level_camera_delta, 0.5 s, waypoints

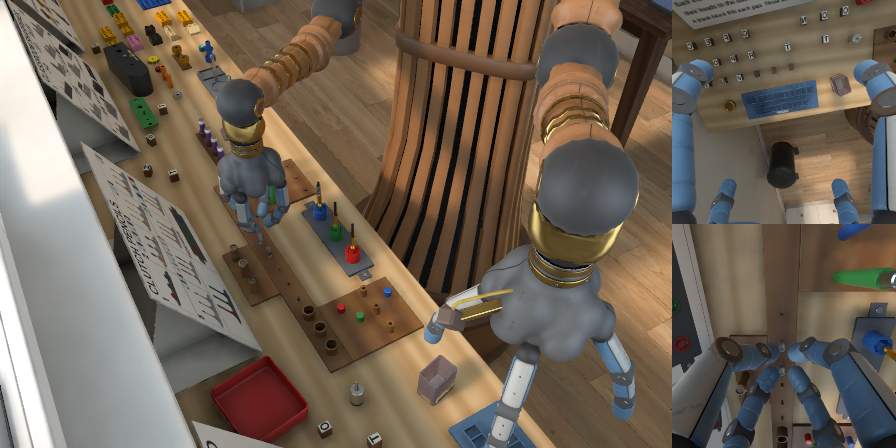R -176 941 933, 0 100 1, 96 0 -27, 22, tips 0 -21 179, 21 0 179, 0 20 179, -21 0 179. L 203 660 405, 0 100 0, -89 0 45, 195, tips 0 110 179, 110 0 179, 0 -110 179, -110 0 179. Camera 1020, -1 72 70, 100 2 0

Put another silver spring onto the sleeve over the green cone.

R496508497499500500499t500500500i500500500m500500500r500500500 L500500500
